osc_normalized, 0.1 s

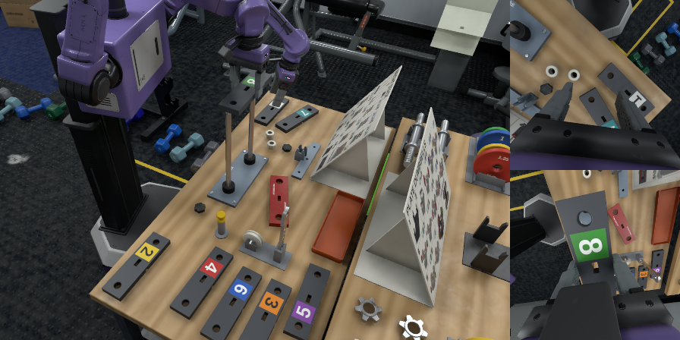R 473 -142 1095, 0 0 -100, 97 -23 0, 58. L 512 170 883, -24 -7 -97, -28 96 0, 73. Base. Camera 655 -990 1631, -12 71 -69, 98 21 5

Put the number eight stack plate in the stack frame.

[-0.021, 0.022, -0.002, 0.000, 0.000, 0.000, -0.01, 0.000, 0.000, 0.000, 0.000, 0.000, 0.000, -0.56, 0.000, 0.000, 0.000]
